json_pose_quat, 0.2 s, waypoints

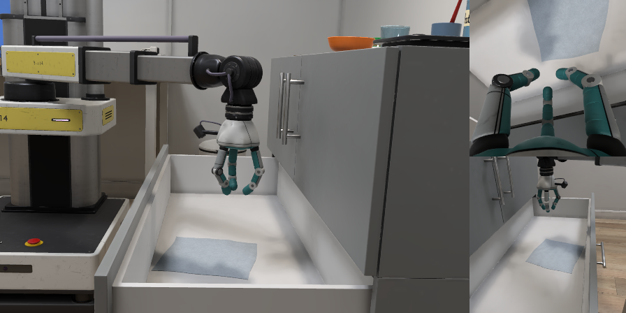R 506 592 506, 0 -1 -100, -61 79 -1, 32, tips 0 -24 147, 21 12 146, -21 12 146. Camera 1516 519 765, -98 7 -19, 6 100 4
{"arm": {"position": [0.506, 0.592, 0.506], "rotation": [0.000, 0.323, -0.947, 0.003], "gripper": 0.032, "thumb": [0.000, -0.024, 0.147], "index": [0.021, 0.012, 0.146], "middle": [-0.021, 0.012, 0.146]}}

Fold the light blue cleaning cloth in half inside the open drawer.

{"arm": {"position": [0.522, 0.599, 0.506], "rotation": [0.001, 0.305, -0.952, 0.002], "middle": [-0.021, 0.012, 0.147]}}
